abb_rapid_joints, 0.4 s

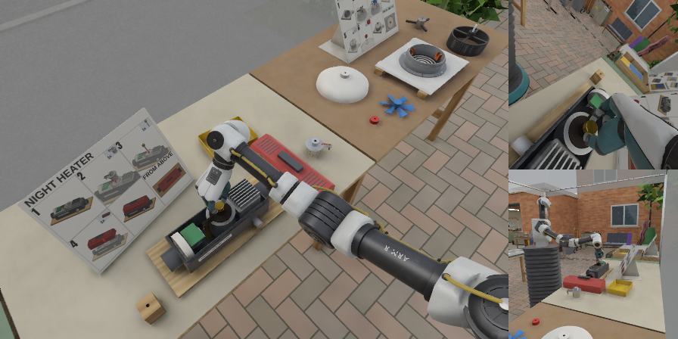R joints 56 29 48 55 -102 -82, 563 -403 138, 0 0 -100, 32 95 0, 11, tips 15 29 124, 16 65 125, 6 45 63, -10 42 56, -22 42 51. Torso joints 358. Base. Camera 314 2 931, 19 -56 -80, -95 -31 -1
MoveAbsJ [55.9,29.3,47.6,55.2,-102.4,-82.4], vmax, fine, tool0;
g_MoveTo 10.8;
Set_thumb [14.8,28.9,124.1];
Set_index [15.7,64.9,125.5];
Set_middle [6.3,44.6,63.0];
Set_ring [-10.5,42.1,56.3];
Set_little [-21.8,41.7,50.9];
Set_torso [357.9];
Set_base [0.0,0.0,0.0];

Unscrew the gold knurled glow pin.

MoveAbsJ [41.2,32.8,70.7,57.5,-91.3,-52.3], vmax, fine, tool0;
g_MoveTo 19.2;
Set_thumb [15.0,22.3,124.4];
Set_index [15.9,71.7,125.8];
Set_middle [6.3,44.2,65.5];
Set_ring [-10.6,41.2,57.7];
Set_little [-21.4,41.7,50.8];
